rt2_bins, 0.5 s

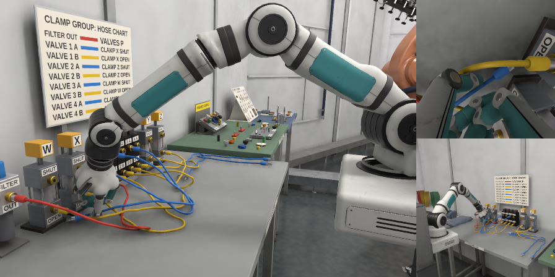R 746 239 35, 38 -15 -91, 72 -57 40, 26, tips 0 -18 147, -20 6 93, 16 22 147, -11 14 146, 12 4 124. Base. Camera 159 806 393, 40 -89 -22, -91 -41 1

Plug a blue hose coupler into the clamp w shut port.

0 129 128 123 128 128 128 213 128 128 128 128 128 128 128 128 128 128 128 128 128 128 128 128 128 128
